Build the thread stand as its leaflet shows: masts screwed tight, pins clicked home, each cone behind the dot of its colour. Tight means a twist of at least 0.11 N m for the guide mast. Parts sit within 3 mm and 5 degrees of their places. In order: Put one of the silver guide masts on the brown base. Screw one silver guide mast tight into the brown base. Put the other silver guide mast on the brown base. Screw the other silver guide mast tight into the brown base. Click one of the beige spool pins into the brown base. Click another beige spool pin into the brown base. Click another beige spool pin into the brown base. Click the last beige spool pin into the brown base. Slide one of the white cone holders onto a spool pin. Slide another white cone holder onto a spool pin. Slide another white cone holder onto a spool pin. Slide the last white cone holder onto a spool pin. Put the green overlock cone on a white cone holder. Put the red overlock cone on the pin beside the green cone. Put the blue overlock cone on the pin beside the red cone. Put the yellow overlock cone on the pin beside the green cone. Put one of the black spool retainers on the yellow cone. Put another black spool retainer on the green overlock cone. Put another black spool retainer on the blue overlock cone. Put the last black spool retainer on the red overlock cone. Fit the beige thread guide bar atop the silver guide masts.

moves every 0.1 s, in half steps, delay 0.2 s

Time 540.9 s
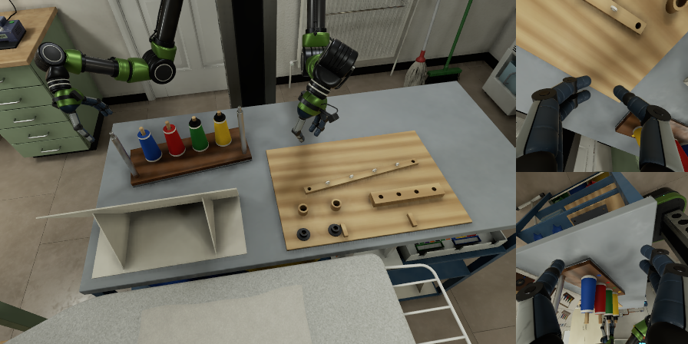C553 R358681442541591494513500599110t500435646i512562647m488563647e401668506 L532670413500600500420500440032t500525646i512476646m488476646e546662495

R521498460500492500500 L529498506500492500500 B498505484
R524498456500492500500 L530498508500490500500 B498506483
R525498453498492501500 L532498507500490500500 B498506482
R528496450498490501500 L536498508500490500500 B497506481
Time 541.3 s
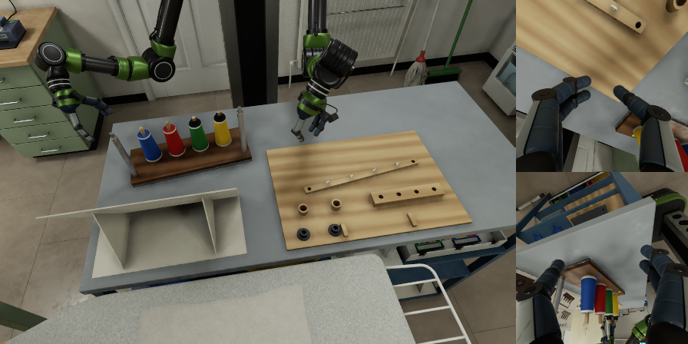C553 R357681442542591495514500599110t500435646i512562647m488563647e401667507 L532670413500600501420501441032t500525646i512476646m488476646e547663495

R529498447498490501500 L539498509500490500500 B497507479
R530498445500490500500 L539498509500490500500 B497507478
R532496444500490500500 L542500510500490500500 B497507478
R533498441500490500500 L544500509500490500500 B497507478
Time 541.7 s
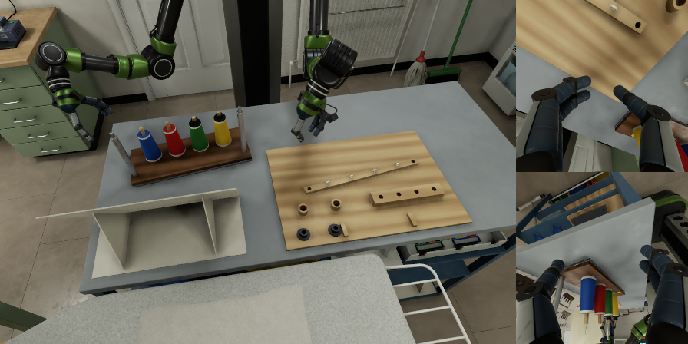C553 R357681442541591494514500599110t500435646i512562647m488563647e400666509 L532670413500600501420500441032t500525646i512476646m488476646e548664494

R533498439500488500500 L542500510500488500500 B497508477
R534498436498488501500 L544498511500488500500 B497508475
R536496435498488501500 L546498510500488500500 B497508475
R536498435497488499500 L547498512500488500500 B497508475
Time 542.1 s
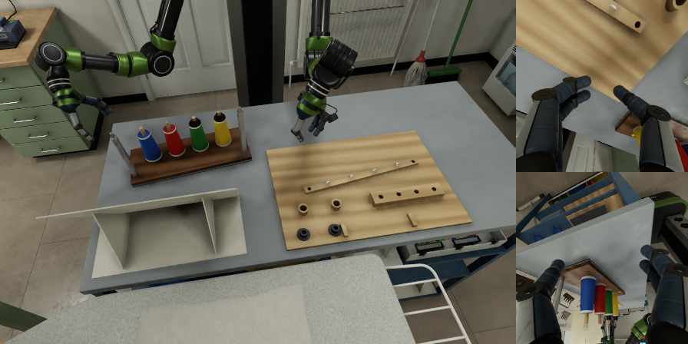C553 R357681442541591495514500599110t500435646i512562647m488563647e400664511 L532670413500600501419500441032t500525646i512476646m488476646e549665493

R535496433499488498500 L549498511500488500500 B496508475
R536498431500488500500 L549500511500488500500 B496509474
R537498432500488500500 L549500511500486500500 B496509474
R536496431498486501500 L549500511500486500500 B497509473
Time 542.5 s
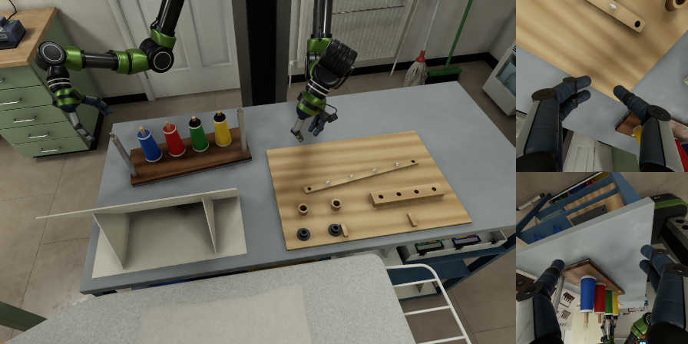C553 R357681443542591494514500599110t500435646i512562647m488563647e400661514 L532670413500600501419500441032t500525646i512476646m488476646e550666492

R536496431498486501500 L548500509500486500500 B497508474
R536498431498486501500 L546498510500488500500 B497508474
R536500431500488500500 L548498509500488500500 B496508474
R535498433500488500500 L549498511500488500500 B496508474
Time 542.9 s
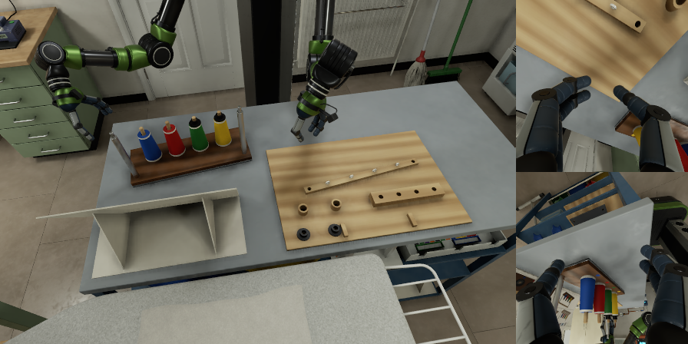C553 R357681443542591494513500599110t500435646i512562647m488563647e399658516 L532670413500600501419500441032t500525646i512476646m488476646e551667491

R535496433498488501500 L549498511500488500500 B496508475
R536496435498488501500 L546498510500488500500 B497508476
R534498436498490501500 L545500508500488500500 B497508476
R534498436500490500500 L543500507500488500500 B497508476
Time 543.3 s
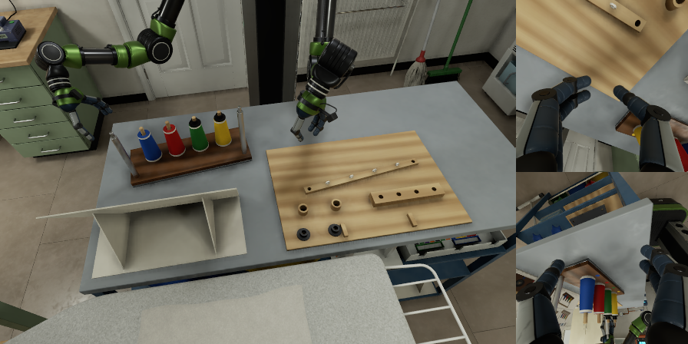C553 R357681443542591494513500599110t500435646i512562647m488563647e400654518 L532670414500600501419500441032t500525646i512476646m488476646e552668491

R532498439500490500500 L543500507500488500500 B497508477
R531496442500490500500 L542498510500488500500 B497507478
R532496444498490501500 L542500510500490500500 B497507479
R529498447498490501500 L539498509499490498500 B497506480
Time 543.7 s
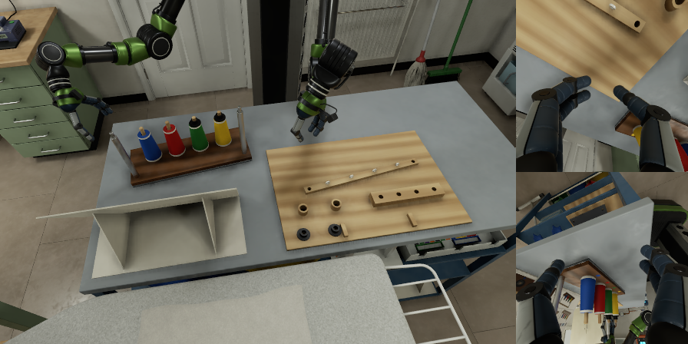C553 R357681443542591494514500599110t500435646i512562647m488563647e400651519 L532670413500600501419500441032t500525646i512476646m488476646e553669490

R527498448498490501500 L536498508499490498500 B498506481
R527498453500490500500 L534500507500490500500 B498506482
R523498454500492500500 L531500506500492500500 B498506483
R523498459500492500500 L529500506500492500500 B498505485
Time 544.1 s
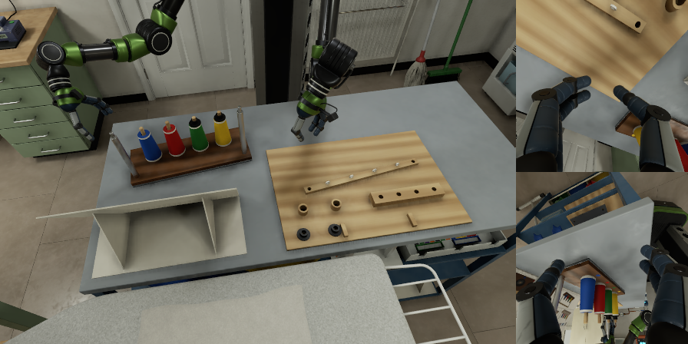C553 R357681442542591494514500599110t500435646i512562647m488563647e400647520 L532670413500600500420500441032t500525646i512476646m488476646e554670489

R522496461499494503500 L527498507500494500500 B498504486
R520496467498494501500 L525498506500494500500 B498504487
R517498470500494500500 L522498505500494500500 B498504488
R514498474500494500500 L520498504 B498503490
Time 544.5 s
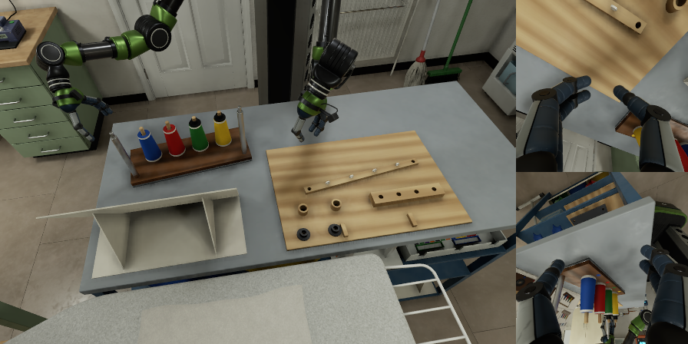C553 R358681442542591494514500599110t500435646i512562647m488563647e401644520 L532670414500600500419500441032t500525646i512476646m488476646e554670489

R513498476 L519500502500496500500 B499503492
R511498482 L515500504500496500500 B499502493
R509498485500498500500 L512500503 B499502494
R507498490 B499501496
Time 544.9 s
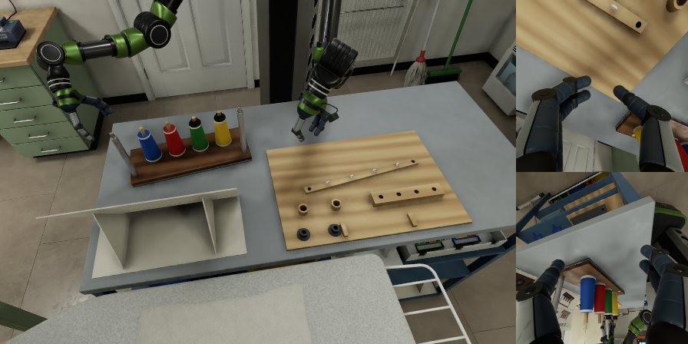C553 R358681442542591494514500599110t500435646i512562647m488563647e401641520 L533670413500600500419500441032t500525646i512476646m488476646e554671488

R505496496498498501500 L506498504
R505498498
hold
hold
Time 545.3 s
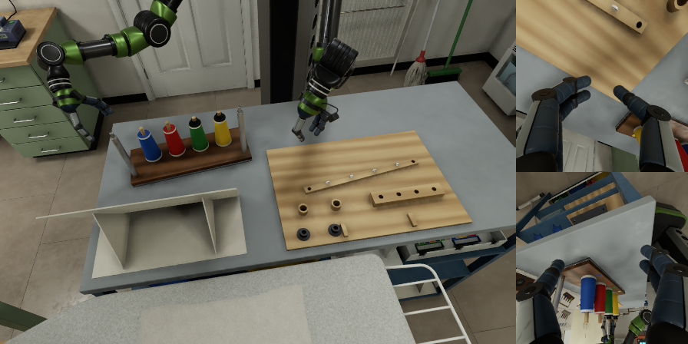C553 R358681442542591494513500599110t500435646i512562647m488563647e401641520 L533670414500600500419500441032t500525646i512476646m488476646e555671488

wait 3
L504500498499502498500
L505500496497504497500
L508500490494506496500
L510500484490510493500
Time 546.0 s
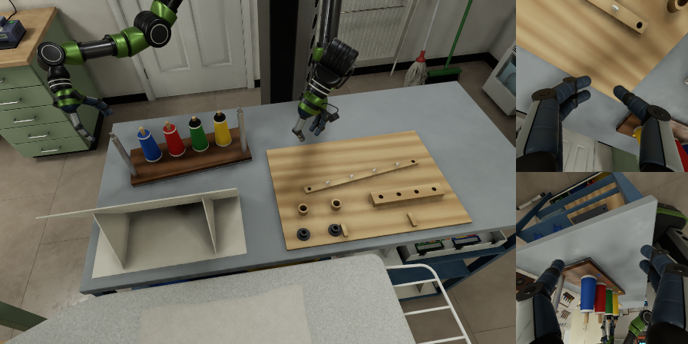C553 R358681441541591494513501599110t500435646i512562647m488563647e401641520 L533670413501600500419501441032t500525646i512476646m488476646e554671488

L514500478489512490500
L515500471486516489500
L517500466484520485500
L519498460481524482500
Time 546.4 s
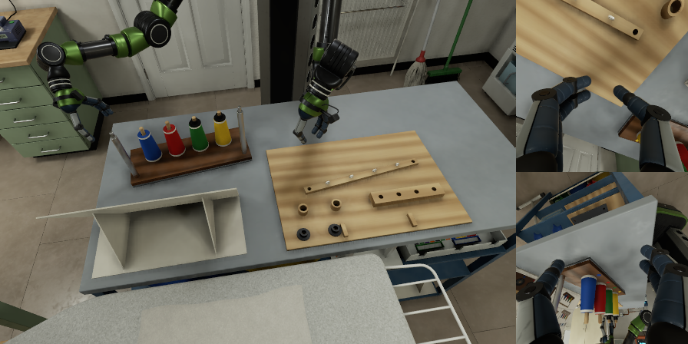C553 R358681441541591494513501599110t500435646i512562647m488563647e401641520 L535670410505600495416501446032t500525646i512476646m488476646e554670488

L524498456478526481500
L523496450477528478500
L525494445476532476500
L525492440474536472500
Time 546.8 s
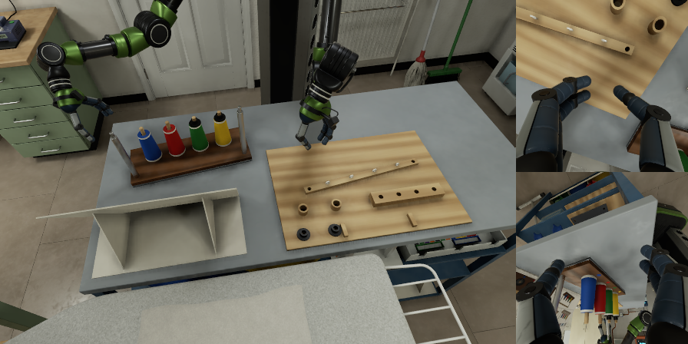C553 R358681441541591494513501599110t500435646i512562647m488563647e401641520 L539670402514597482409505459032t500525646i512476646m488476646e554670486

L526488436471538469500
L524486432470542468500
L522482428468544464500
L519478425467546462500
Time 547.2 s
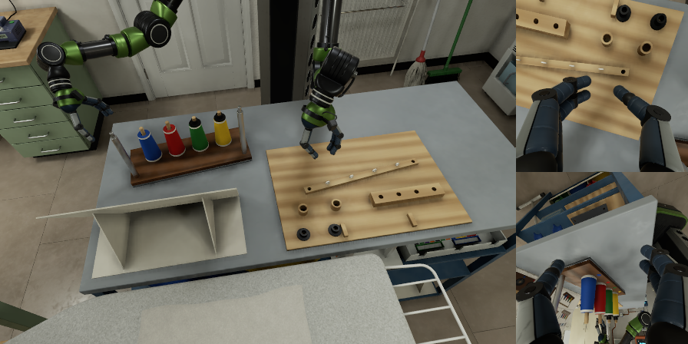C553 R358681441541591494513501599110t500435646i512562647m488563647e401641520 L542669392523591466404515475032t500525646i512476646m488476646e554668483

L517474422468550460500
L513472422467552458500
L508470422468556455500
L502468422467558451500
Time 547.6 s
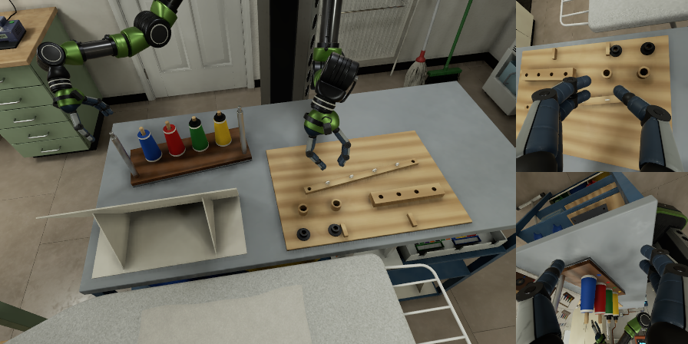C553 R358681441541591494513501599110t500435646i512562647m488563647e401641520 L546664377529575441407536499032t500525646i512476646m488476646e554667480

L496466425468560449500
L491466427469562446500
L484466432471564445500
L477468436472566443500
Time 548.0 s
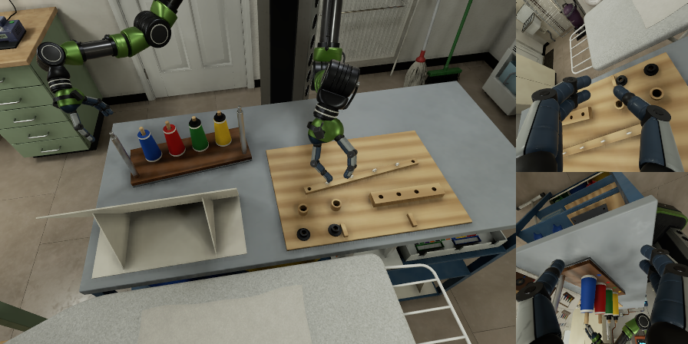C553 R358681441541591494513501599110t500435646i512562647m488563647e401641520 L546659365526557422421559517032t500525646i512476646m488476646e553665477

L473470440473568442500
L467476447474570439500
L463480453476570438500
L460488461478572437500
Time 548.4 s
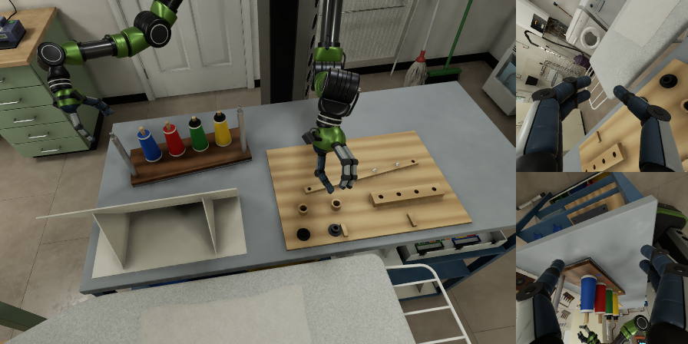C553 R358681441541591494513501599110t500435646i512562647m488563647e401641520 L541654354508538408455584530032t500525646i512476646m488476646e553662473

L459494468480572437500
L459500477483572435500
L459510483485572434500
L463516491487572433500
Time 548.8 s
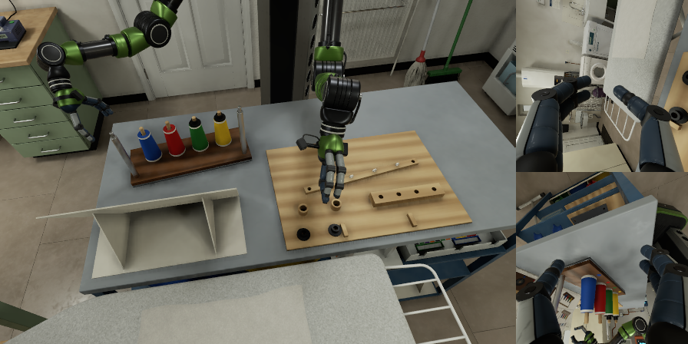C553 R358681441541591494513501599110t500435646i512562647m488563647e401641520 L534652347481528406500596528032t500525646i512476646m488476646e553660470

L468524497490572434500
L475528503492572433500
L481534506494572434500
L490538511496570434500
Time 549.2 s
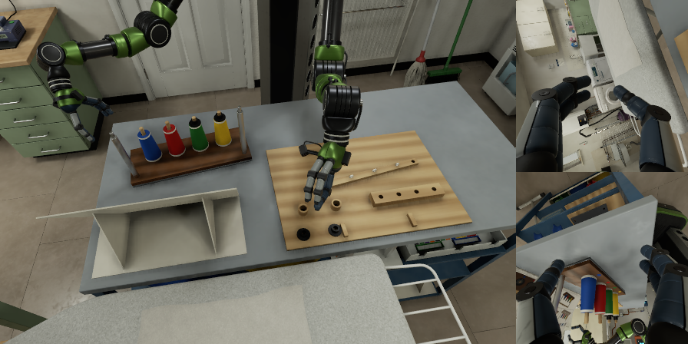C553 R358681441541591494513501599110t500435646i512562647m488563647e401641520 L527655345455534417545588512032t500525646i512476646m488476646e553657467

L496542515499568435500
L504542518501568436500
L511544519502566437500
L520540519503564439500
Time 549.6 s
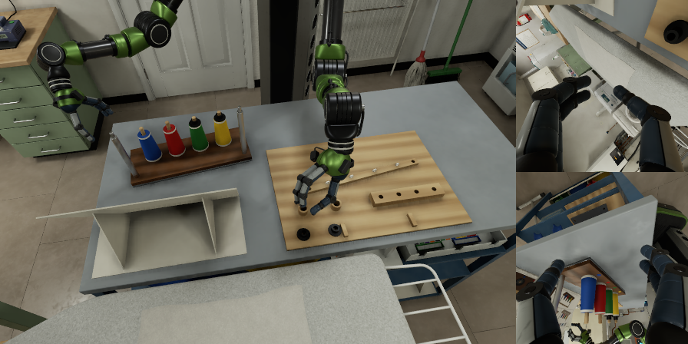C553 R358681441541591494513501599110t500435646i512562647m488563647e401641520 L525662347442553438575565486032t500525646i512476646m488476646e552654463

L527538521504560441500
L533538520507558442500
L537534518508556446500
L541530517509552448500
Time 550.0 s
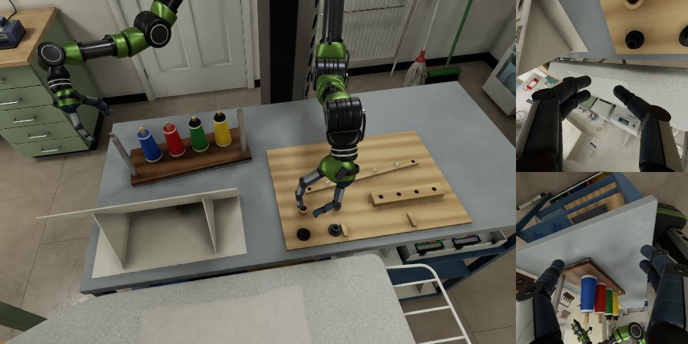C553 R358681441541591494513501599110t500435646i512562647m488563647e401641520 L528670350445574460582538458032t500525646i512476646m488476646e552652461

L545526517508550450500
L544520515510546454500
L545516512509544456500
L544512511510540460500
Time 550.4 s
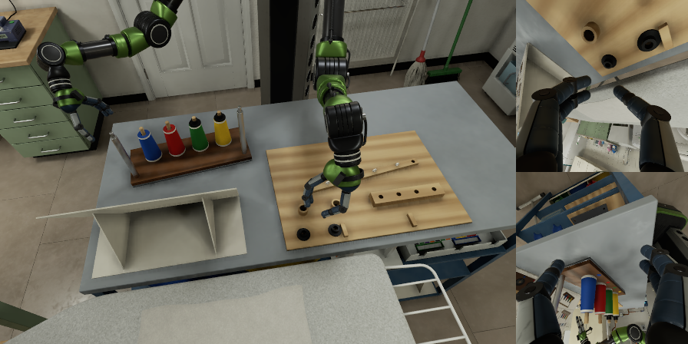C553 R358681441541591494513501599110t500435646i512562647m488563647e401641520 L535675354461590479574517435032t500525646i512476646m488476646e552649458

L542510510509538463500
L541506508508534465500
L536504506508530470500
L533502505505526473500
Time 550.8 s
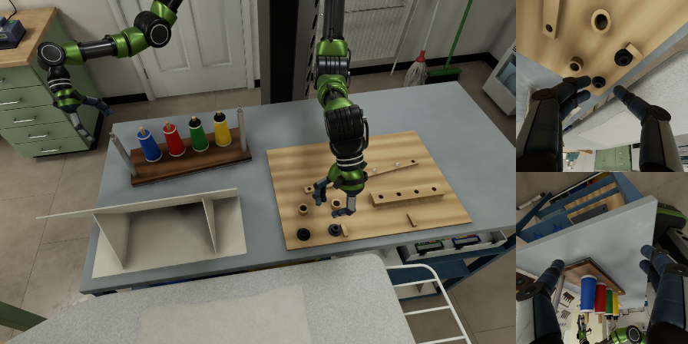C553 R358681441541591494513501599110t500435646i512562647m488563647e401641520 L542678355479597492560506420032t500525646i512476646m488476646e552647457

L528500505505522478500
L524500504505518482500
L521500503504514485500
L516498501504510489500
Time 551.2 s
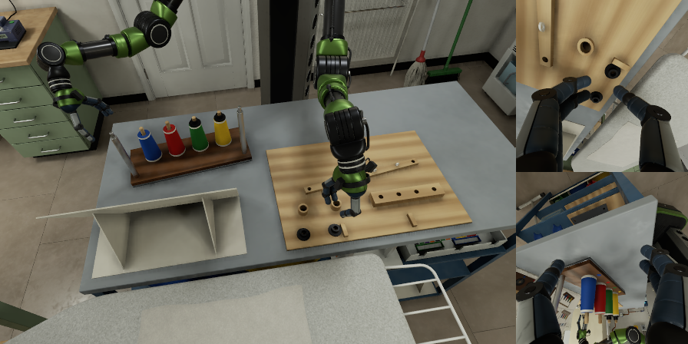C553 R358681441541591494513501599110t500435646i512562647m488563647e401641520 L548679356494600498546501411032t500525646i512476646m488476646e552646456

L510498502501506493500
hold
hold
hold
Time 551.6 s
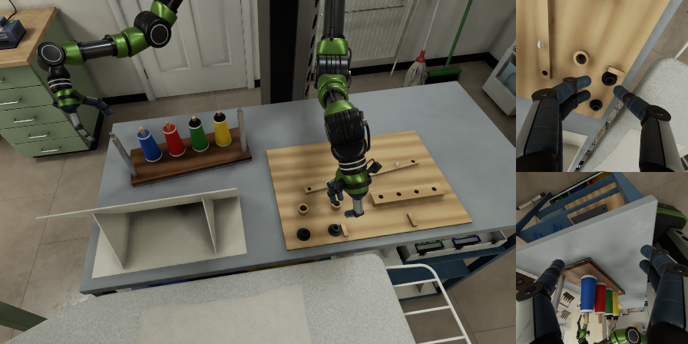C553 R358681441541591494513501599110t500435646i512562647m488563647e401641520 L551679356499600500542500409032t500525646i512476646m488476646e552646455

hold
hold
hold
L500498504
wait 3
L498510495
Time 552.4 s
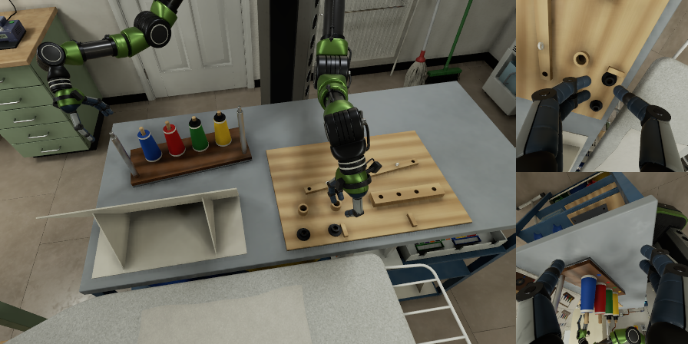C553 R358681441541591494513501599110t500435646i512562647m488563647e401641520 L550679356500600500542500409032t500525646i512476646m488476646e552646456

L493522485
L490536478
L490542474
L490546474
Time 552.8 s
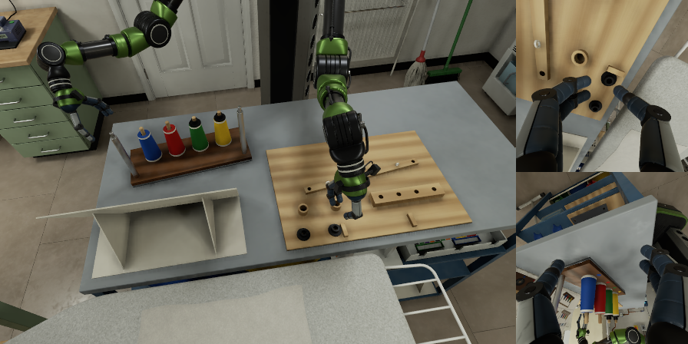C553 R358681441541591494513501599110t500435646i512562647m488563647e401641520 L549682354500600500542500409032t500525646i512476646m488476646e551645455

L492548477
L495546485
L497544493
L499534498
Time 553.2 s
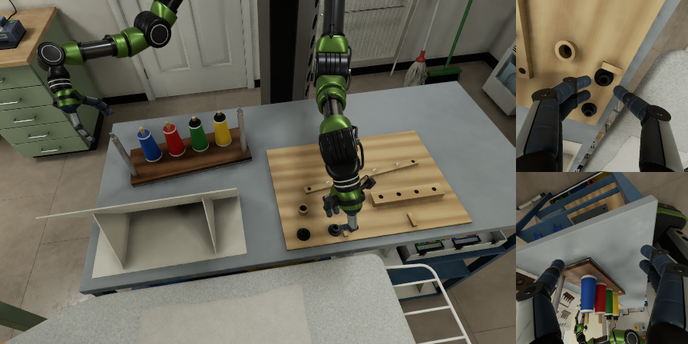C553 R358681441541591494513501599110t500435646i512562647m488563647e401641520 L548690350500600500542500409032t500525646i512476646m488476646e550641452

L501524502
L502512504
L502506504
hold
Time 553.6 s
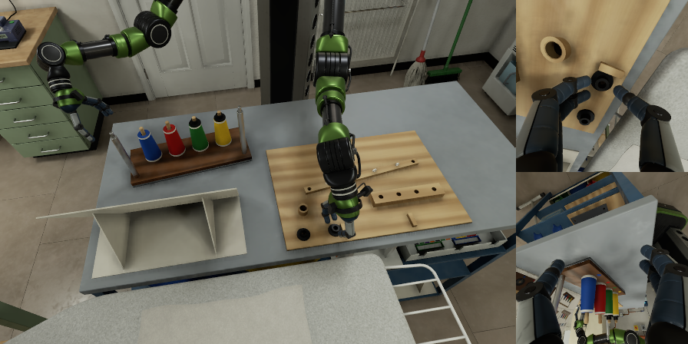C553 R358681441541591494513501599110t500435646i512562647m488563647e401641520 L548695350500600500542500409032t500525646i512476646m488476646e550641452

hold
hold
L502502504
L503508503t500498499
L503512503t500499499i500501500m500501500
